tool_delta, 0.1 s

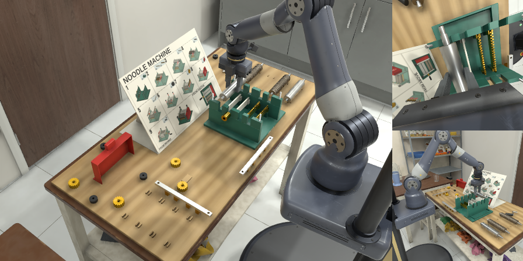R 148 884 1169, 0 100 0, 82 0 -58, 33. Base. Camera 1791, 1 69 73, 100 -1 0

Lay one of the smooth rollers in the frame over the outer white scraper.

R500499502500500500468 B500500500
